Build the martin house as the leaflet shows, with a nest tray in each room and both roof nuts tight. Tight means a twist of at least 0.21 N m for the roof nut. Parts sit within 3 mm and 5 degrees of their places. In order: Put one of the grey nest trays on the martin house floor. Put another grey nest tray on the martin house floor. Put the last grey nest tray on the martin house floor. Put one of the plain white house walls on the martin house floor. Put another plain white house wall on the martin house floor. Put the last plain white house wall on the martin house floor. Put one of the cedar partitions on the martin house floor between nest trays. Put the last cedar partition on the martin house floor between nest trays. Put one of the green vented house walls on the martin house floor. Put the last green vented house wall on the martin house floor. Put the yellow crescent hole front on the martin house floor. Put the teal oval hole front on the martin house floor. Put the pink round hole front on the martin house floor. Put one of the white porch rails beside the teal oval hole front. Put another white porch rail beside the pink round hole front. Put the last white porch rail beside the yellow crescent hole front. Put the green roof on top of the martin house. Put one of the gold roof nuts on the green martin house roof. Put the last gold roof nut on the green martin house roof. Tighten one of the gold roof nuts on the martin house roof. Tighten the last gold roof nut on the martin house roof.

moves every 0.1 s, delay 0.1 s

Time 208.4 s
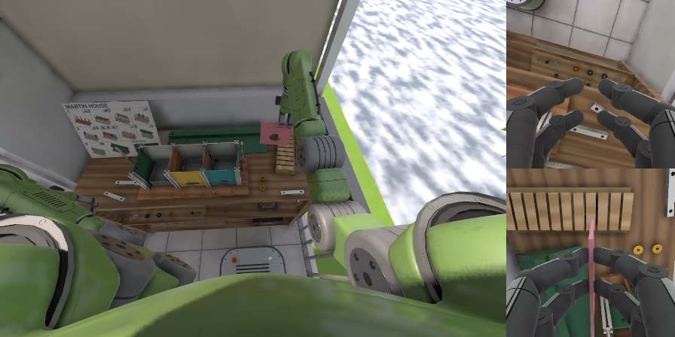C560 R532634386501600502495502400000t518494646i518508646m482508646r482494646e541587311 L350654292499600501406499467013t519514646i518485646m482486646r482515647e419611258

R456474488499498501500
R456472489500498501500 L501498499
R457472489500498500500
R458471489500498500500
R458471489500498501500
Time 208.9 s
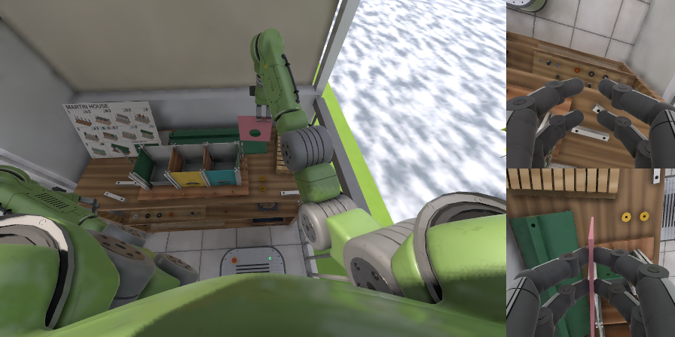C560 R510621381500600502499502400000t518494646i518508646m482508646r482494646e532580310 L350654292499600501406500467013t519514646i518485646m482486646r482515647e419611258

R457472490499497501500
R457473490
R458472490500498501500
R458471489501497501500
R459472487500497501500e475484502
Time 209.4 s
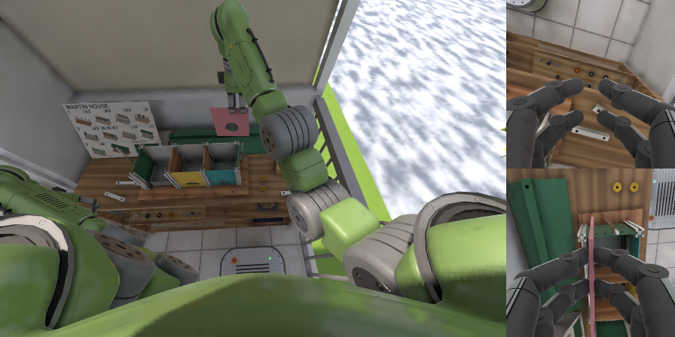C560 R486606376500600501503501400000t518494646i518508646m482508646r482494646e519567310 L351654291499600501406500467013t519514646i518485646m482486646r482515647e419611258

R460473485500498501500
R462473484500498501500
R464472482500497501500
R469474482
R474477484500498500500
